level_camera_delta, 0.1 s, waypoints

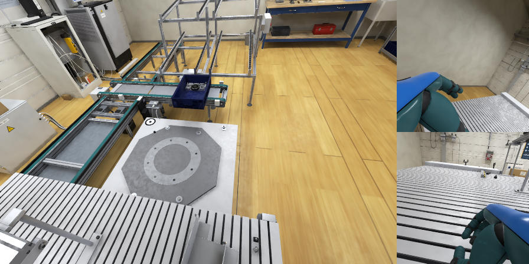R -105 736 -422, -27 81 -51, -92 -5 40, 8, tips 17 31 106, 18 63 108, 6 43 75. L 201 332 -784, -82 37 44, 48 2 87, 96, tips 15 12 123, 21 -106 124, 4 -106 125. Base. Camera 1289, -6 71 70, 100 8 0

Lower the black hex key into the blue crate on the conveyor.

R518523511501499499501t500500500i500500500m500500500 L500500500500500500500 B500500500
